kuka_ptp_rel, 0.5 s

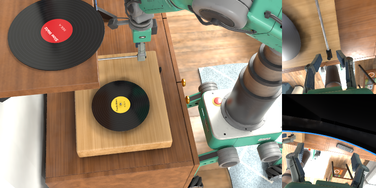R joints 150 10 8 100 -16 -51 12, 508 -297 290, 0 0 -100, 0 -100 0, 116. L joints 121 -15 43 87 -42 -46 68, 448 -61 120, 0 0 -100, -1 -100 0, 43. Torso joints 229. Camera 554 585 956, -9 -50 -86, -99 14 2

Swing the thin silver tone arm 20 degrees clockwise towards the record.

L: PTP_REL {A1 0.05, A2 0.01, A3 -0.07, A4 0.20, A5 -0.03, A6 0.17, A7 0.07}
L: GRIP(7.5)
